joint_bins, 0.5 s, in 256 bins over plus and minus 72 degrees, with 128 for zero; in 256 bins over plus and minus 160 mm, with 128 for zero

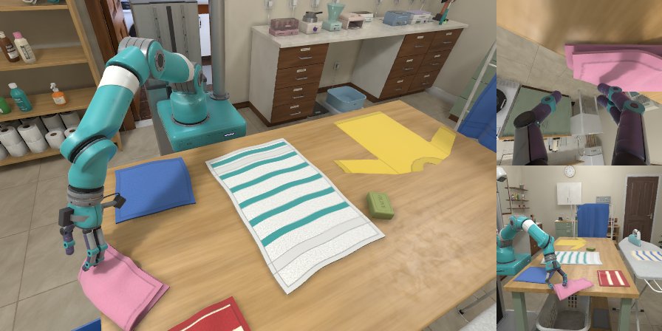R joints 34 53 62 -22 43 -75, 554 -370 34, 33 -37 -87, 79 61 4, 49, tips 0 -32 122, 10 31 124, -10 31 123. Torso joints 511. Camera 937 -196 542, -66 35 -67, 43 90 5

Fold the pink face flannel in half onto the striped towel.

134 128 129 155 126 112 118 128 128 128 128 128 128 128 128 128 128
